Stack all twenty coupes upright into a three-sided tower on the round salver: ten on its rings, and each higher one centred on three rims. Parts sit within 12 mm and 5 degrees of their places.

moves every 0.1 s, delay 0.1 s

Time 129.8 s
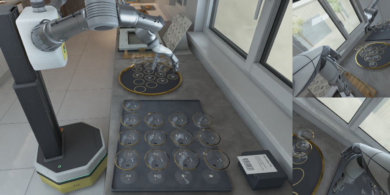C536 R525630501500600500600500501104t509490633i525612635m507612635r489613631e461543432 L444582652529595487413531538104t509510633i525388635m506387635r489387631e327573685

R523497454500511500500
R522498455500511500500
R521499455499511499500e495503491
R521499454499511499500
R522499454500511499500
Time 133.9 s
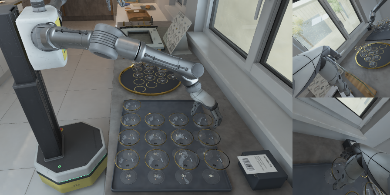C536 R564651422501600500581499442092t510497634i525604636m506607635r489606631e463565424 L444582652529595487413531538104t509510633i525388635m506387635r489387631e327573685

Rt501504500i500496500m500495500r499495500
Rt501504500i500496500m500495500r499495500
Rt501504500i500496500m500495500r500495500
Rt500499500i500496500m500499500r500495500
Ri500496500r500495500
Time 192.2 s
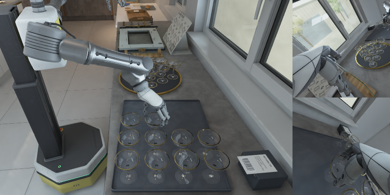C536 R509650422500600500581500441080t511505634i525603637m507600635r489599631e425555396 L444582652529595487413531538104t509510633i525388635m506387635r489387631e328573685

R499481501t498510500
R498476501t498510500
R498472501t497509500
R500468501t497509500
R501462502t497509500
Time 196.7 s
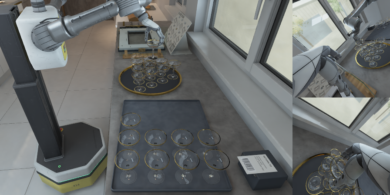C536 R512618571499600500593500464080t511505634i524602637m507599635r489598631e477546496 L444582652529595487413531538104t509510633i525388635m506387635r489387631e327573685

Rt495511500
Rt495511500
Rt495511499
Rt495511499
Rt495510500
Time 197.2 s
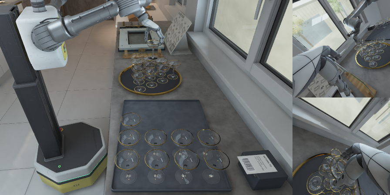C536 R512618572500600500593500464080t511505634i524602637m507599635r489598631e477546497 L444582652529595487413531538104t509510633i525388635m506387635r489387631e327573685

R499499498t495510500
R499499497t495510500
Rt495511500
Rt495511500
Rt495511500
Rt494511500
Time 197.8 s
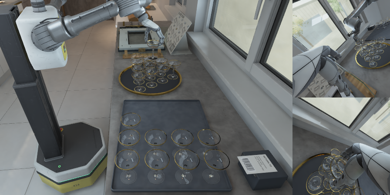C536 R512618571500600500593500464080t511505634i524602637m507599635r489598631e477546496 L444582652529595487413531538104t509510633i525388635m506387635r489387631e327573685

Rt494511500
R500500498t494511500
R500502499501500499500t494511500
R500504499t494511499
R499504499502500499500t494511499
R499505498t494510499
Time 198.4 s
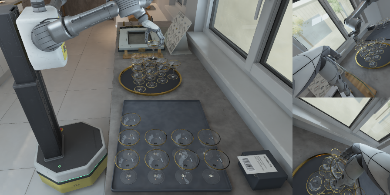C536 R512620571500600501593500464080t511505634i524602637m507599635r489598631e477547496 L444582652529595487413531538104t509510633i525388635m506387635r489387631e327573685

R500505498501500499500t494510500
R500504499t494510500
R499502499t494511500
R499501499t494511500
R499501499t494511500
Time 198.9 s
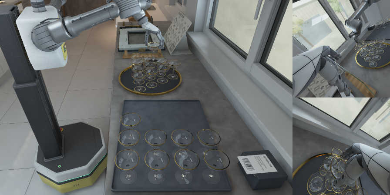C536 R512622571501600502593499464080t511505634i524602637m507599635r489598631e477548496 L444582652529595487413531538104t509510633i525388635m506387635r489387631e327573685

Rt494511500
Rt494511500
R499499499t494511500
R499500499t494511499
Rt494511499
R500500498t494510499
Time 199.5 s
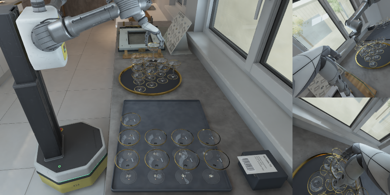C536 R512623572501600502593499464080t511505634i524602637m507599635r489598631e478549496 L444582652529595487413531538104t509510633i525388635m506387635r489387631e327573685

R500500498t494510500
R499501499t494510500
R499499499t494511500
Rt494512500i500499500
Rt494511500
Rt494511500
Rt494511500
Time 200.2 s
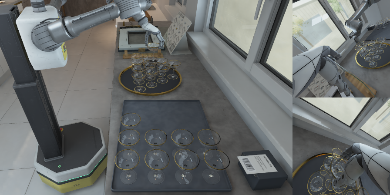C536 R512623572501600502593499464079t511505634i524601637m507599635r489598631e478549496 L444582652529595487413531538104t509510633i525388635m506387635r489387631e327573685

Rt494511499
Rt494510500m500493500
Rt498504500m500497500r500499500
Rt500499500m500500499r500501500
Ri500501500m500501500
Rt500499500i500502500r500501500
Rm500501500r500502500
Rt500498500i500502500m500502500r500503500
Rt499493500i500504499m500507500r500507500
Rt498490500i500506499m500510500r500509500
Rt498490499i500506498m500509500r500508500
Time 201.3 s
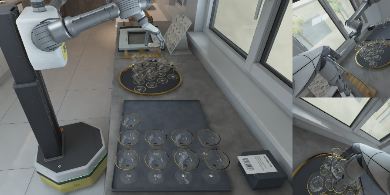C536 R512623572501600502593499464092t510497634i525606637m507606635r489604631e478549496 L444582652529595487413531538104t509510633i525388635m506387635r489387631e327573685

Ri500504499r500507500
Ri500503499
hold
Rm499500500
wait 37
R499498499
R500497498
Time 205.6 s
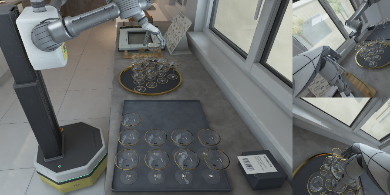C536 R512623572501600502593499464104t509490633i525612635m506613635r489613631e478549496 L444582652529595487413531538104t509510633i525388635m506387635r489387631e327573685

R499495498
R499493498
R499490499
R499488499
R499486499499500500500
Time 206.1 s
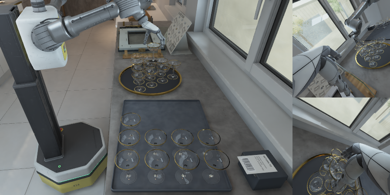C536 R513621572501600502593499464104t509490633i525612635m506613635r489613631e477548496 L444582652529595487413531538104t509510633i525388635m506387635r489387631e327573685

R499485498499500501500
R499485499
R500487498
R500490498
R499493498499500500500
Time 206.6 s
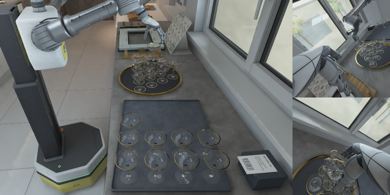C536 R512614572501600501593500464104t509490633i525612635m506613635r489613631e476544495 L444582652529595487413531538104t509510633i525388635m506387635r489387631e327573685

hold
R499498499
hold
hold
R499499495
